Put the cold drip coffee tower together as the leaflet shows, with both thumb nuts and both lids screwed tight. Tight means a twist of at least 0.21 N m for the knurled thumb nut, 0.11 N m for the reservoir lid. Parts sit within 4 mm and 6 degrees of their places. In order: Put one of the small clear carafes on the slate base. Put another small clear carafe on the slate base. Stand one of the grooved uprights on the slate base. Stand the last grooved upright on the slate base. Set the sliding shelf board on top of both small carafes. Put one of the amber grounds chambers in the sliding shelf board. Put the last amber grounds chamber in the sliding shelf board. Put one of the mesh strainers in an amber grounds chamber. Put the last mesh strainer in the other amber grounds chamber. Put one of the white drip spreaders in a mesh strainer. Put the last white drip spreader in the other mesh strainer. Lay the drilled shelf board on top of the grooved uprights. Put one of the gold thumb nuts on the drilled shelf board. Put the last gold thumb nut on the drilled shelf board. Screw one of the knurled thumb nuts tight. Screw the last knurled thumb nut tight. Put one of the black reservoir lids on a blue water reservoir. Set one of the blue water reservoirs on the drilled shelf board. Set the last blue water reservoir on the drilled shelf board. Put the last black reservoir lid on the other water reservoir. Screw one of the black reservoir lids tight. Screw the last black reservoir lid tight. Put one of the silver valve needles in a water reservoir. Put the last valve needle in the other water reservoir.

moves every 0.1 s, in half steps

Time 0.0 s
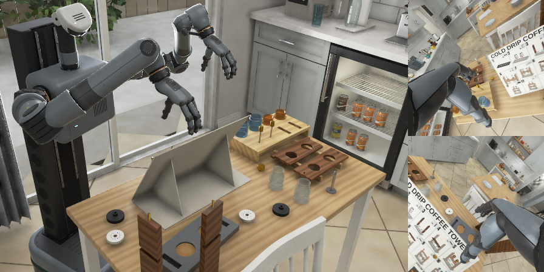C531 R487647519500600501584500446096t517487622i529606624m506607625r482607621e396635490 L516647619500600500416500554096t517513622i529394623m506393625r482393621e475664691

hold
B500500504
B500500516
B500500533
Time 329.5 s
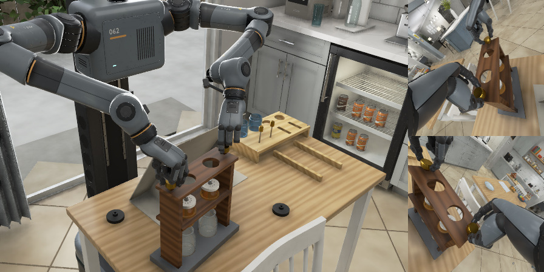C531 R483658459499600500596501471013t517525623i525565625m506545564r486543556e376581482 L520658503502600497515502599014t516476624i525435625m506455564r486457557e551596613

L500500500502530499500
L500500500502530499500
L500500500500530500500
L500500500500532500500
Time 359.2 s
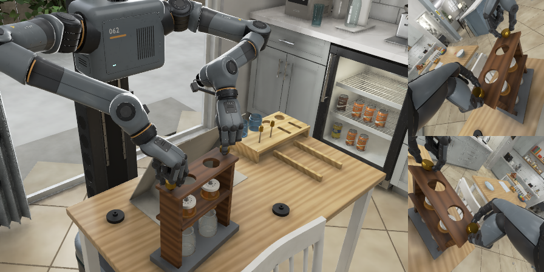C531 R483658459499600500596501471013t517525623i525565625m506545564r486543556e376581482 L520658503502600498481503598013t516474623i525434625m506455564r486457557e550608612

L501500502500530500500
L501500502500532500500
L500500500502532499500
L500500500502530499500
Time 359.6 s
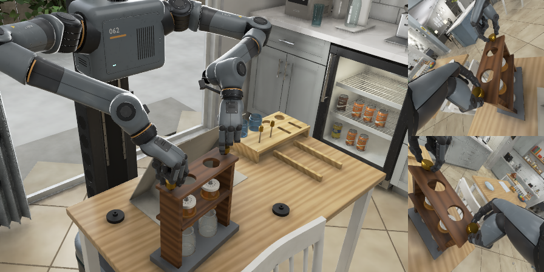C531 R483658459499600500596501471013t517525623i525565625m506545564r486543556e376581482 L520658503502600498504502600012t516474623i525434625m506455564r486457557e551605614

L500500500500530500500
L502500499500530500500
L502500499502532499500
L500500500502532499500
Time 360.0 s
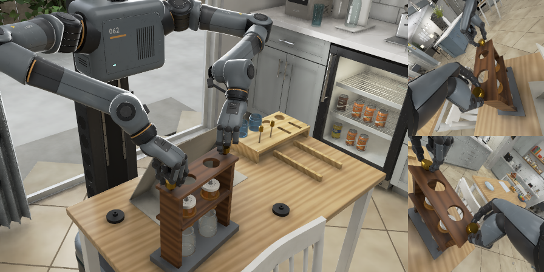C531 R483658459499600500596501471013t517525623i525565625m506545564r486543556e376581482 L520658503502600498527502596012t516474623i525434625m506455564r486457557e551602613

L500500500500530500500
L500500500500530500500
L500500500501532497500
L500500500501532497500
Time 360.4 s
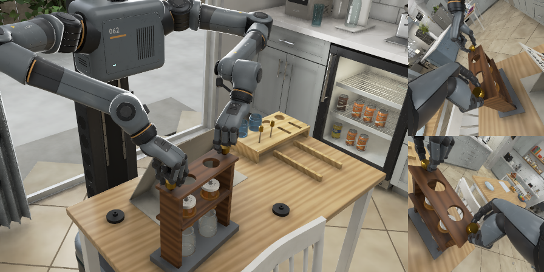C531 R483658459499600500596501471013t517525623i525565625m506545564r486543556e376581482 L520658503502600497548501587012t516474623i525434625m506455564r486457557e551600611

L501500502502530499500
L501500502502530499500
L502500499502526499500
L502500499500514500500
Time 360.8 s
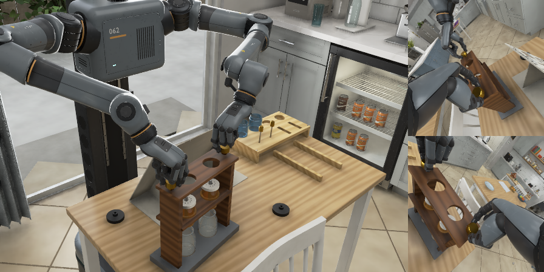C531 R483658459499600500596501471013t517525623i525565625m506545564r486543556e376581482 L520658503502600498566500575012t516474623i525434625m506455564r486457557e550601608

hold
hold
L500500500502502499500
L500500500501526497500
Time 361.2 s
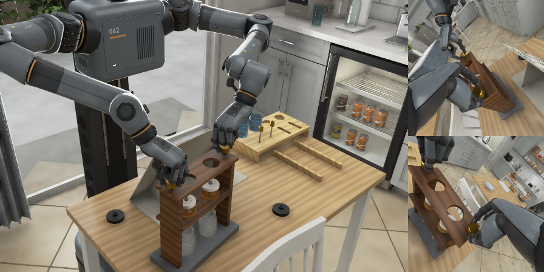C531 R483658459499600500596501471013t517525623i525565625m506545564r486543556e376581482 L520658503502600498568500574012t516474623i525434625m506455564r486457557e550601608

L500500500501556497500
L502500499501570497500
L502500499501572497500
L500500500503572497500
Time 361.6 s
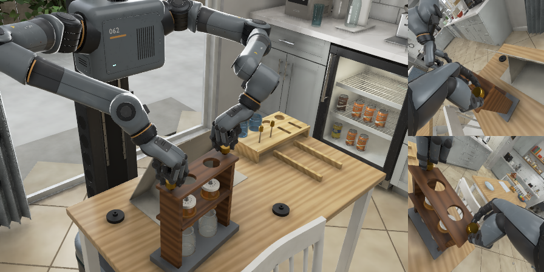C531 R483658459499600500596501471013t517525623i525565625m506545564r486543556e376581482 L520658503502600497593499536012t516474623i525434625m506455564r486457557e547604598

L500500500503572497500
L500500500503572497500
L500500500503572497500
L500500500503572497500
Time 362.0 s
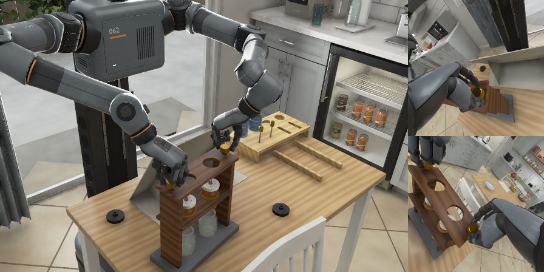C531 R483658459499600500596501471013t517525623i525565625m506545564r486543556e376581482 L520658503502600497599497484012t516473623i525434625m506455564r486457557e540604584

L500500500503574497500
L502500499501574497500
L502500499501572496500
L500500500502562495500
